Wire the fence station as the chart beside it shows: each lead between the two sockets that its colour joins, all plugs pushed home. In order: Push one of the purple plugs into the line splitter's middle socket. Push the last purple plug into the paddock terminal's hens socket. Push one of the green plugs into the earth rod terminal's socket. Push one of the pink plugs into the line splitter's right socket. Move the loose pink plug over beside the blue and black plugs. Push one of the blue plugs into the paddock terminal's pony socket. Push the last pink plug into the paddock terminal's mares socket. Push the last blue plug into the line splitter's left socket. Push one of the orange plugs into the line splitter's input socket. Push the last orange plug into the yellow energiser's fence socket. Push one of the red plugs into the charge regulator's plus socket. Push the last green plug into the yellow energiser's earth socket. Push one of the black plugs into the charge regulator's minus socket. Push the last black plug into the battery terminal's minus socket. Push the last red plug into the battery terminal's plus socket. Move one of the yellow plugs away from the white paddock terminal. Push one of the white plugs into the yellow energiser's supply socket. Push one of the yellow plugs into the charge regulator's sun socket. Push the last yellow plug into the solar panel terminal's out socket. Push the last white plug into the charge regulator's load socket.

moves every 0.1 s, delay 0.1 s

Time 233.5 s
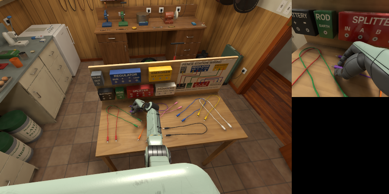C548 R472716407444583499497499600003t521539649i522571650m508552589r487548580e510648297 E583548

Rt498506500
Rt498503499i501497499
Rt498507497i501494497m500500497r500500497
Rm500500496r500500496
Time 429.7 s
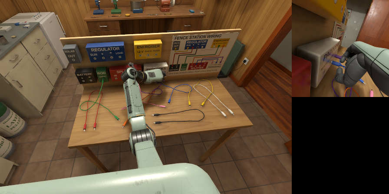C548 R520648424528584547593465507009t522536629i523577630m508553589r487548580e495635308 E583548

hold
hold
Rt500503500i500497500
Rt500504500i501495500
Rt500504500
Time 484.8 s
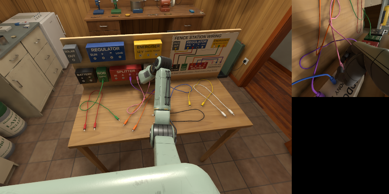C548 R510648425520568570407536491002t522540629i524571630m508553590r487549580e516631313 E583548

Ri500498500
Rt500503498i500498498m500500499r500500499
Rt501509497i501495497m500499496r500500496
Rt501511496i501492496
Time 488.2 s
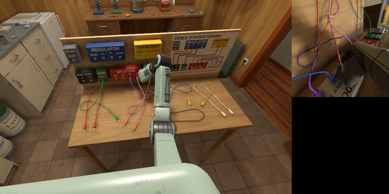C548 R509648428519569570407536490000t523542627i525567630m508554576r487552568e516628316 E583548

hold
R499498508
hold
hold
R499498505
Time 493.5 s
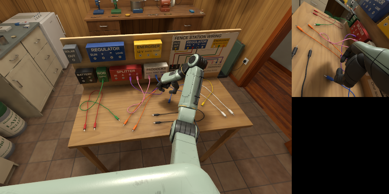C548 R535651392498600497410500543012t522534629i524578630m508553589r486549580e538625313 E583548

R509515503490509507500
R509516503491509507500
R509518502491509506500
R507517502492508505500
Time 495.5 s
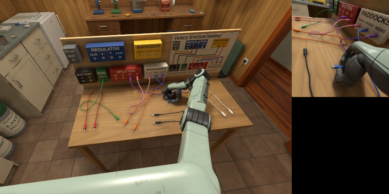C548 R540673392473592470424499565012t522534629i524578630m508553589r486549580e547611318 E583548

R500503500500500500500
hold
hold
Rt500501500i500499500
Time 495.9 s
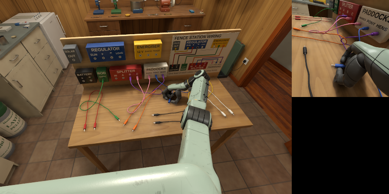C548 R540674393473591470424499565012t523534628i524578630m508553589r486549580e547610319 E583548

Rt499505500i500495500
hold
Ri500495500
Ri501495500
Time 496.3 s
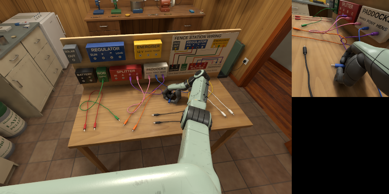C548 R540674393473592470424499565006t522538628i524574630m508553589r486549580e547610319 E583548

Ri501495500
Rt500502500i501495500
Rt500503500i500495500
Rt500499500i500499500
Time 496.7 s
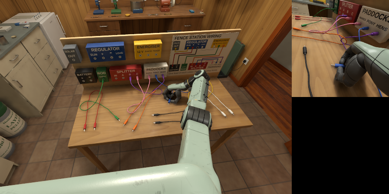C548 R540674393473592470424499565002t522539628i525568631m508553589r486549580e547610319 E583548

Rt500503499i500497498m500500499r500500499
Rt500505498i501495497m500500496r500500496
hold
Rm500500496r500500496
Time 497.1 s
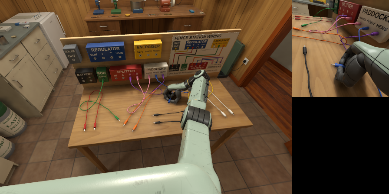C548 R540674393473592470424499565001t523540628i525567630m508553587r486549577e547610318 E583548

R499500499t500506498i501495498m500500496r500500497
R500498499t500507498i501494498m500500496r500500497
R500495500m500500496r500501497
R500492500t500505499i500496499m500500496r500501497
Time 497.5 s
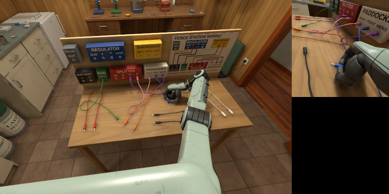C548 R540673392473591470424499565000t522540628i525566630m508553582r486549573e547611318 E583548

R500490500t500504499r500501497
R500490500r500501498
R500490500t501505498i501496498
R500493499
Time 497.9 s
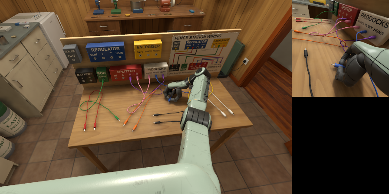C548 R540669393473592470424499565000t522540629i525566631m508553578r486550570e547611318 E583548

hold
hold
hold
R500499500500501500500
R500499500500502500500
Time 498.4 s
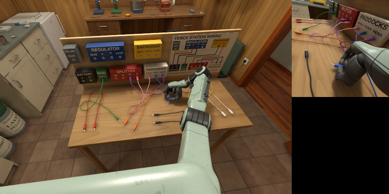C548 R540668392473591470424499565000t522540629i525566631m508553578r486551570e547612318 E583548

R500498500500504500500
R499498499500507500500
R498497498500509500500
R498496498499511501500
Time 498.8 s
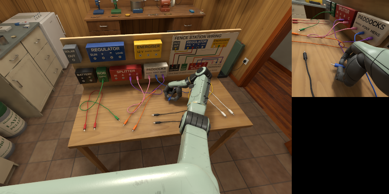C548 R540667393471592472429499570000t522540629i525566631m508553578r486551570e546617315 E583548

R499495498500512501500t501506498i501495498
R499495498500513500500t501507497i501494497m500501499r500501499
R499495498500513500500i501493497m500501498r500501498
R498495498500513501500t501508496i501493496
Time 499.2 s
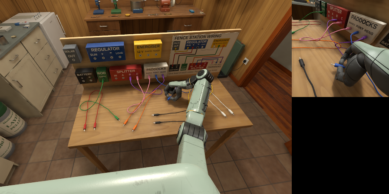C548 R539665392466591477443499582000t522541629i525566631m508553578r486551569e544627309 E583548

R498495497500513501500t501509496i501492496
R498495497499513500500
R498495498499513500500
R498495498500512500500m500500499
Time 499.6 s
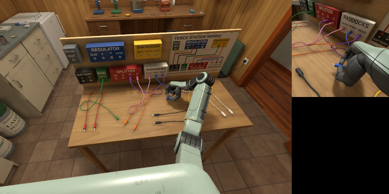C548 R537663392462591485461499592000t522541629i525566631m508554576r486551568e542635303 E583548

R498494498500512500500
R499495498500513501500
R498496498500511501500
R498496498500510500500
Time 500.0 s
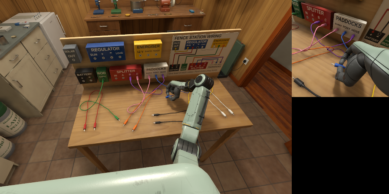C548 R536660392459591492479499598000t522541629i525566631m508554575r486551568e539641298 E583548

R498496499500508500500
R499497499500506500500
R499499499500504500500t500507497i501493497
R500499499500502500500t500505498i501495498
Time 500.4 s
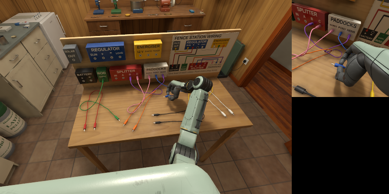C548 R535659391458591498492499600000t522541629i525566631m508554575r486551568e537644295 E583548

Rt500504498i501496498m500500501
R500500500m500500502r500500501
hold
Rm500500502r500499502
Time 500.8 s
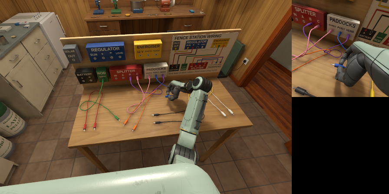C548 R535659391458591499494499600000t522540629i525566631m508554576r486551568e536645294 E583548

R500499500
R500495500e500495501
R500487500e500487500
R500479500e500480501
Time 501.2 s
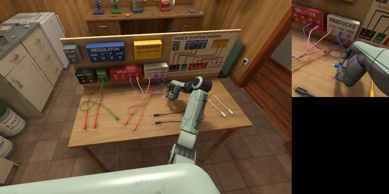C548 R535658391458591498494499600000t522540629i525566631m508554578r486551570e536645294 E583548

R500474500e500478502
R500475499e500479502
R500479500e500480500
R500481500e500480500
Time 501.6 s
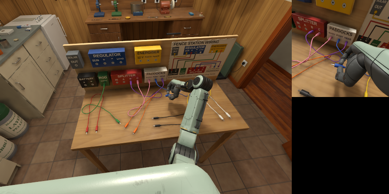C548 R535657391458591498494499600000t522540629i525566631m508554578r486551570e537645295 E583548

R500482500e499480499
R500487500e499482498
hold
hold
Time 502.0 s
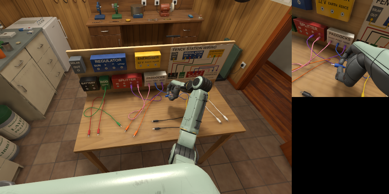C548 R535659392458591498494499600000t522541629i525566631m508554578r486551570e536645295 E583548

hold
hold
hold
R500499499 B499500500
B492500500
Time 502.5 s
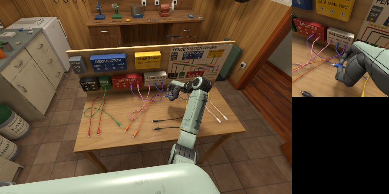C548 R535659392458591498494499600000t522541629i525566631m508554578r486551570e536645294 E583548

B480500500
B468500500
B458500501
R497498500500501499500 B451500501
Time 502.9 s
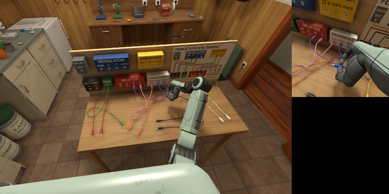C548 R534659391458591498494499600000t522541629i525566631m508554578r486551570e535645294 E583548

R499499500 B447500500
B446500500
B448500500
B453500501
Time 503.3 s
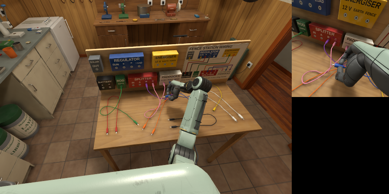C548 R535659392459591499495499600000t522541629i525566631m508554578r486551570e536645294 E583548

B461500501
B470500500
B482500500
hold
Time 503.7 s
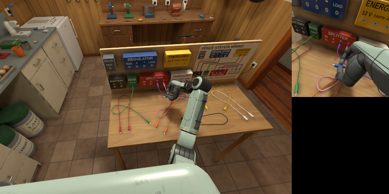C548 R535659392459591499495499600000t522541629i525566631m508554578r486551570e537645294 E583548

hold
hold
hold
hold
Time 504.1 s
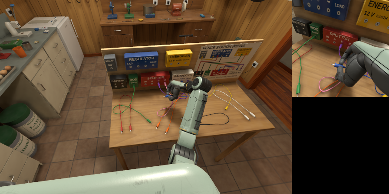C548 R535659391459591499495499600000t522541629i525566631m508554578r486551570e535645294 E583548

hold
hold
R500500501500501500500
R498500502499503500500
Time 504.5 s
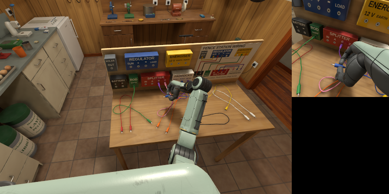C548 R535659392459591499495499600000t522541629i525566631m508554578r486551570e536645294 E583548

R495501503499505500500
R494502505499507500500
R494503507498509500500
R492503508497511500500
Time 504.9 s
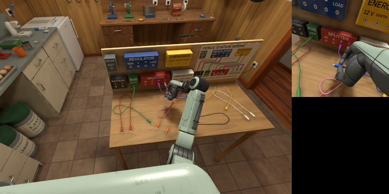C548 R533659393458591500502500600000t522541629i525566631m508554578r486551570e534645294 E583548

R490503509497513500500
R490503510497514500500t501505498
R490503509497513500500t501506498i501495497m500500499r500500499
R490503509497513500500t501506497i501494496r500501498
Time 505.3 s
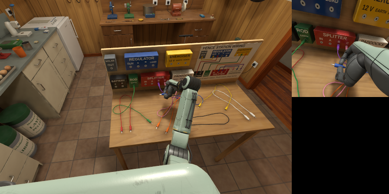C548 R529660398458591504521505598000t522541629i525566631m508554578r486551570e530646295 E583548

R490503510497513499500t501507497i501493496m500500498
R489503510497513499500t501508497
R489503510497513500500t501509496i501492495
R490504509497513500500
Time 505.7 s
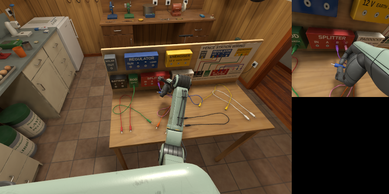C548 R525662403459591507540510591000t522541629i525566631m508554576r486551568e525646297 E583548

R491503508497512500500t501507497i501493496r500500499
R492502507497511500500t501508497
R493501506498509499500t501506498i501495497m500500499
R495501505499507499500t501504499i501496498m499500500r500500501
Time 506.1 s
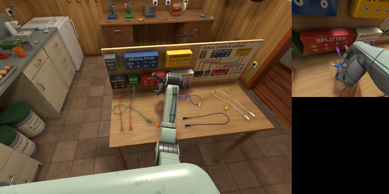C548 R521663407460591510556515582000t522541629i525566631m508554576r486551567e520644299 E583548

R496501504499504500500m500500501
R498501502499502500500t501504498m500500502r500499502
hold
hold
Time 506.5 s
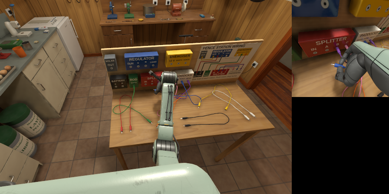C548 R519664409462592512562516577000t522541629i525566631m508554577r486551568e519643301 E583548

hold
hold
hold
hold
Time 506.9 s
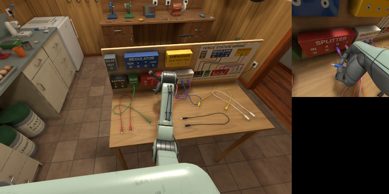C548 R519664409462592512562516577000t522541629i525566631m508554578r486551569e519643301 E583548

hold
hold
R500499500500501500500
hold
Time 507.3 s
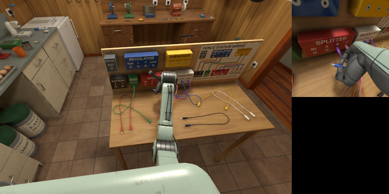C548 R519664409462592512562516577000t522541629i525566631m508554578r486551569e519643301 E583548

hold
hold
hold
hold
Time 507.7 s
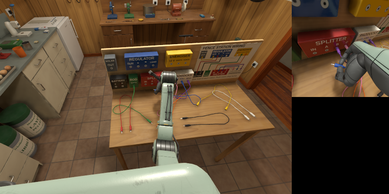C548 R519664409462592512562516576000t522541629i525566631m508554578r486551569e518643301 E583548

hold
hold
hold
hold
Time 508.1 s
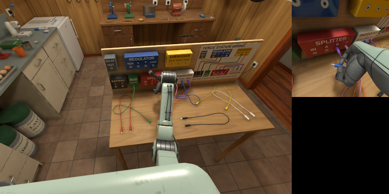C548 R519664409462592512562516576000t522541629i525566631m508554578r486551569e518643301 E583548

R499500500501501500500
R499500500502502499500
R498500499503504498500
R497500500504506496500
R497500500505508495500
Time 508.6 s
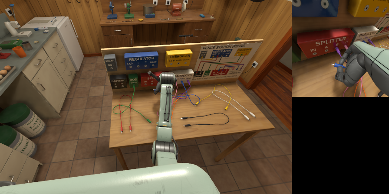C548 R519664410464592516565513575000t522541629i525566631m508554578r486551569e517645299 E583548

R496500500506509494500
R496501501506511494500t500504498i501495497m500499501r500500501
R495501501506512494500t500505498i501494497r500501500
R495502501506512493500t500506498m500500499r500501499
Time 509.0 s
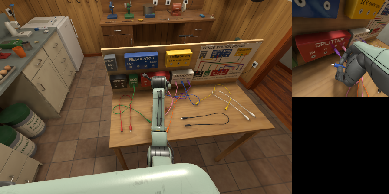C548 R518664411475593528576501565000t522541629i525566631m508554578r486550569e512648296 E583548

R495501502506512492500t501507497i501493496m500501498r500501498
R495501502506511493500
R495502502506511493500t501508496i502492495
R495502503505512492500t501507497m500500499
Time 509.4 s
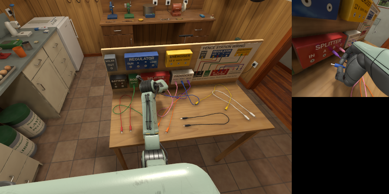C548 R517665413490592539585487550000t522541629i525566631m508554577r486552568e506650293 E583548

R495501503505513492500
R495501503505513493500i500493496
R496502503504512493500i500492496
R496502503503512493500t501508497
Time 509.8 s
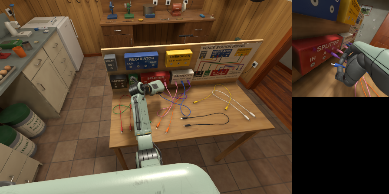C548 R516666415509588546591474532000t522541629i525566631m508554576r486552568e500649293 E583548

R496501502502513493500t501507497
R495501502502513493500t500506497i501493496
R496501503502512493500t500505498i501494497
R497502504502511493500i501495497
